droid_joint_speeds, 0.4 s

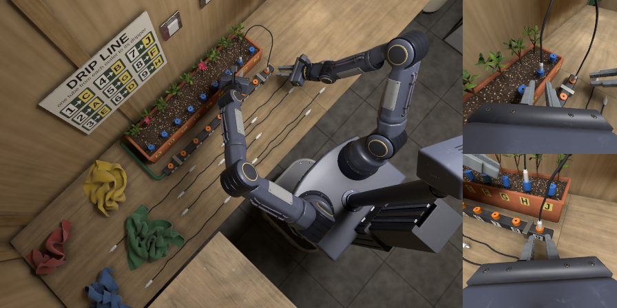R joints 7 32 -6 119 -40 -25 -1, 554 -206 77, 76 30 -58, 40 -92 6, 21. L joints 5 55 30 77 -7 19 -51, 662 -50 144, 46 -67 -58, -84 -54 -3, 21. Torso joints 505. Base. Camera 275 393 1307, 14 -15 -98, -72 -69 0

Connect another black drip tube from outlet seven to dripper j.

[0.57, -0.17, 0.80, -0.16, -0.92, 0.93, 0.40, 0.81, -0.18, -0.32, -0.30, 0.04, -0.15, 0.53, 0.14, 0.81, 0.000, 0.000, 0.000, 0.000]
